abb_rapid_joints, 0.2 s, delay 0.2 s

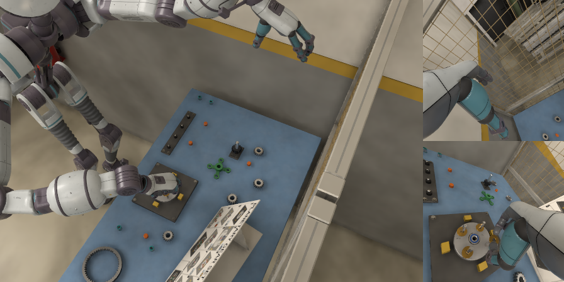R joints 81 50 -65 102 75 -57 -6, 732 -155 72, 0 1 -100, 61 79 1, 11, tips 24 35 134, 26 76 136, 9 56 78. L joints 127 8 -35 42 22 -100 15, 952 189 669, 7 17 -98, -98 -15 -10, 119, tips 21 14 152, 30 -130 154, 6 -130 154. Torso joints 484. Camera 1253 -597 1458, -31 45 -84, 83 56 -1
T_ROB_R: MoveAbsJ [81.3,50.2,-64.7,102.0,75.2,-57.0,-6.5], vmax, fine, tool0;
T_ROB_R: g_MoveTo 10.9;
T_ROB_R: Set_thumb [24.2,34.9,134.1];
T_ROB_R: Set_index [26.3,76.3,136.0];
T_ROB_R: Set_middle [8.7,56.1,78.5];
T_ROB_L: MoveAbsJ [126.7,8.0,-34.9,42.0,21.7,-100.2,15.1], vmax, fine, tool0;
T_ROB_L: g_MoveTo 119.0;
T_ROB_L: Set_thumb [21.4,13.5,151.9];
T_ROB_L: Set_index [29.9,-129.6,153.6];
T_ROB_L: Set_middle [5.8,-130.1,154.5];
Set_torso [483.6];

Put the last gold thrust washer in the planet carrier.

T_ROB_R: MoveAbsJ [80.6,50.0,-64.9,101.8,74.5,-56.3,-6.5], vmax, fine, tool0;
T_ROB_R: g_MoveTo 0.0;
T_ROB_R: Set_thumb [24.3,41.3,131.6];
T_ROB_R: Set_index [27.6,68.9,132.8];
T_ROB_R: Set_middle [8.7,56.1,78.4];
